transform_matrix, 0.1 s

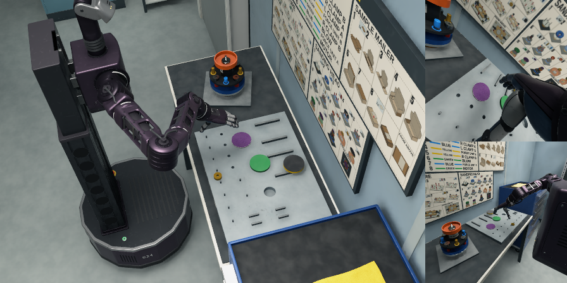R 393 -222 147, 0 1 -100, 100 0 0, 81, tips 13 -22 96, 18 101 97, 3 101 98, -10 102 95, -23 98 78. Base. Camera 131 -1399 1577, 12 61 -78, 96 -28 -7
matrix: 0.001 1.000 0.002 0.393 1.000 -0.001 0.010 -0.222 0.010 0.002 -1.000 0.147; gripper: 0.081; thumb: 0.013 -0.022 0.096; index: 0.018 0.101 0.097; middle: 0.003 0.101 0.098; ring: -0.010 0.102 0.095; little: -0.023 0.098 0.078
base: 0.000 0.000 0.000

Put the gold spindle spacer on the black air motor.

matrix: 0.036 0.999 0.000 0.377 0.999 -0.036 0.003 -0.264 0.003 0.000 -1.000 0.131; thumb: 0.012 -0.023 0.096; ring: -0.010 0.101 0.095; little: -0.024 0.099 0.077
